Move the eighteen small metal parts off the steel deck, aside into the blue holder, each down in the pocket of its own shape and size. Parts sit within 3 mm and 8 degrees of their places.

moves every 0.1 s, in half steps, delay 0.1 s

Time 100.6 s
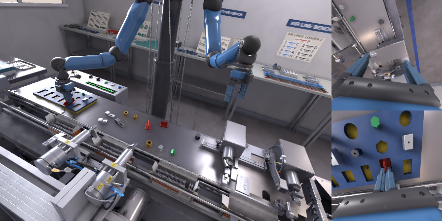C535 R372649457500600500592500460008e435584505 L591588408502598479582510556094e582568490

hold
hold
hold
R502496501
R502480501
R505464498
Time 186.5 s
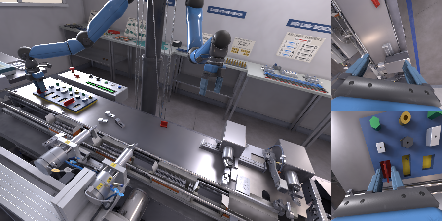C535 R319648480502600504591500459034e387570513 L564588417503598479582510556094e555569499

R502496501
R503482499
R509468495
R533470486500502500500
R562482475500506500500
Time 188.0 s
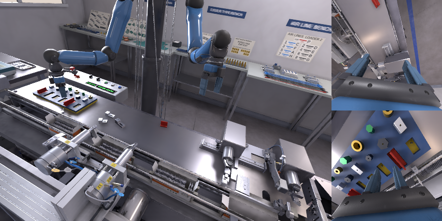C535 R365641461500600503553503415036e419588517 L564588417503598479582510556094e555568499

R580500468498536499500
R579500470497538501500
R579498472499538502500
R579498472500538500500
R578500469498538499500
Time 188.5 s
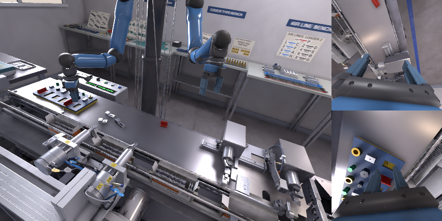C535 R387641452499600502520503402036e428591519 L564588417503598479582510556094e555568499

R578502469498538499500
R578500469498538499500
R578498469498538499500
R578502469498538499500
R580504468498538499500
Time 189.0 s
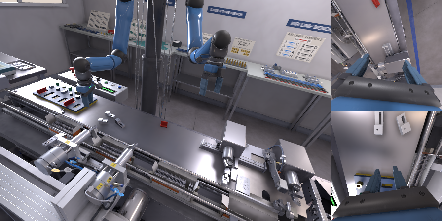C535 R409641444499600501484501401036e434591518 L564588417503598479582510556094e555568499

R582506469498538499500
R581508471498538499500
R580510468498538499500
R583510467498536499500
R587514467498534499500
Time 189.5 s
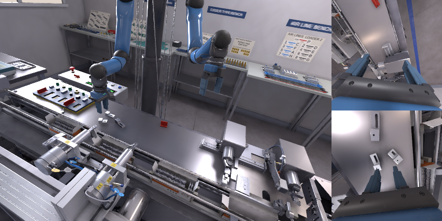C535 R431643435499600500450500413036e439591515 L564588417503598479582510556094e555569499

R590520466498530499500
R579520472501518498500
R561514477501508498500
R535508485498504499500
R516504494
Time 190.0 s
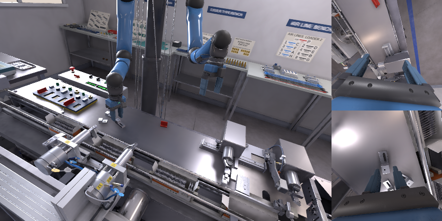C535 R451648427500600501435500424036e445588507 L564588417502598479582510556094e555569499

hold
hold
hold
hold
R500510500
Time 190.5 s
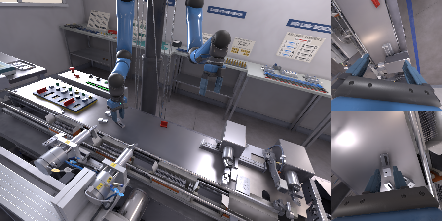C535 R452648427500600500434500424036e446588506 L564588417503598479582510556094e555569499

R500520500
R497520501
R498514499
R500508500
R500502500
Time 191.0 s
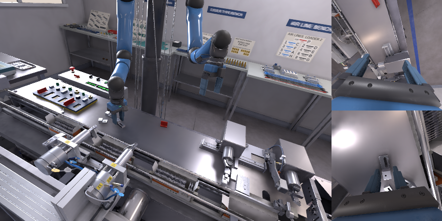C535 R452652426500600500434500424036e446588506 L564588417502598479582510556094e555569499

hold
hold
R500500500500500500464
hold
hold
R499498502
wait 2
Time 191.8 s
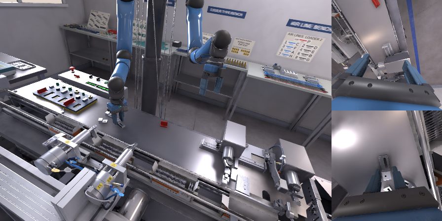C535 R452653426500600500435500424026e446588506 L564588417502598479582510556094e555569499

hold
hold
R500492500
R500476500
R500462500
R500454500
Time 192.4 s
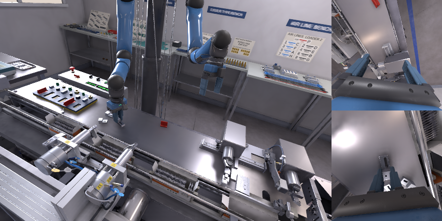C535 R452649426500600500435500424021e446588506 L564588417502598479582510556094e555569499

R500460500
R500476500
R500490500
R500496500
hold
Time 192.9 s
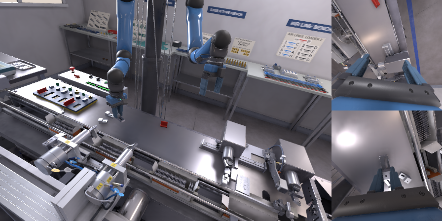C535 R452642426500600500435500424021e446588506 L564588417502598479582510556094e555569499

hold
R478494510500498500500
R452488518500496500500
R429486527500488500500
R413486531499478502500
R414488529501470503500
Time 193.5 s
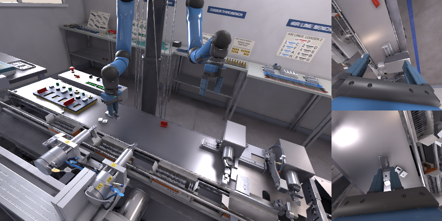C535 R443640430500600500438500421021e443589510 L564588417502598479582510556094e555568499

R424490527501466503500
R431490526501464503500
R435492528501464503500
R434492525501464503500
R432494524500464504500
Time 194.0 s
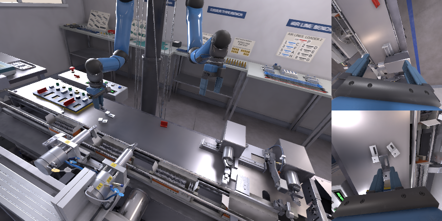C535 R422637437499600500466499406021e438591515 L564588417502598479582510556094e555569499

R434498525503466503500
R436498526503466503500
R435498523503464503500
R433498522503464503500
R432498524504464502500
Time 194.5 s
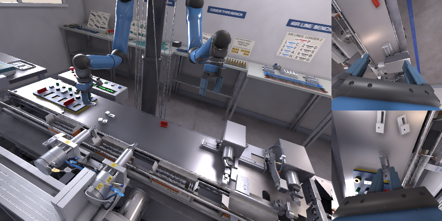C535 R404637444496600500499500400021e434591518 L564588417502598479582510556094e555569499

R433500527504464502500
R433500527504464502500
R431498526504466502500
R432498524504466502500
R433498522504464502500
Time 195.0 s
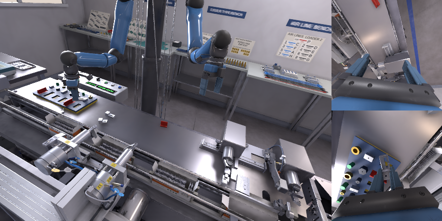C535 R385637451495600502533503406021e429591518 L564588417502598479582510556094e555569499

R433500522504464502500
R432502524504464502500
R434500525504464500500
R433502527506464501500
R433504527506466501500
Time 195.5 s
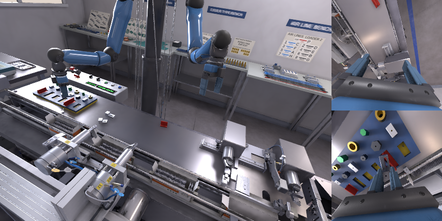C535 R366637458494600503563506423021e421589516 L564588417502598479582510556094e555569499

R435504528504466500500
R433504527504464500500
R429508525504466500500
R421512528504468500500
R415516532504472500500
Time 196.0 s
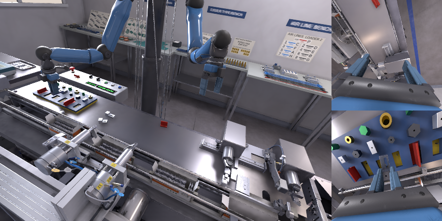C535 R347639465493600506585509448021e412585514 L564588417502598479582510556094e555569499

R430520530503484499500
R449522521502494501500
R474518510
R492510503
R501506498
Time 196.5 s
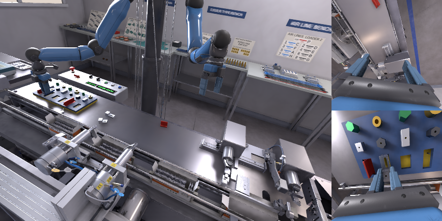C535 R331645472493599507591510460021e401580513 L564587417503598479582510556094e555569499

hold
R500500500
hold
hold
hold
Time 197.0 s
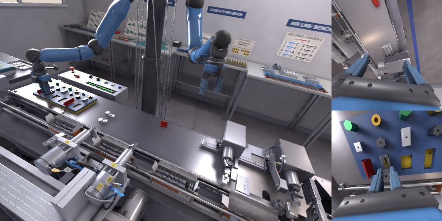C535 R331646472492599507591510460021e401579513 L564588417502598479582510556094e555569499

R500506500498498499500
R501510498496498498500
R502508495
R501504492496500498500
R499512497490500493500
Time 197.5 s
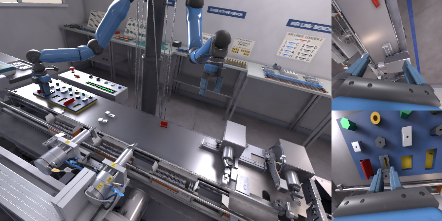C535 R331647471493600506592509461021e400579513 L564588417502598479582510556094e555568499

R499516502484500486500
R499512502490500489500
hold
R500502500
R500502500
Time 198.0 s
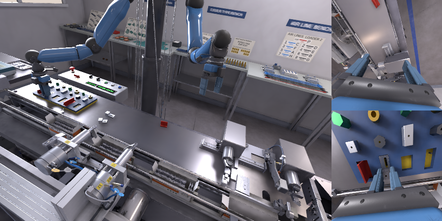C535 R331649471500600499592499460021e398578513 L564587418502598479582510556094e555568499

R500502500498500499514
R500502500498500499511
hold
hold
R500496500
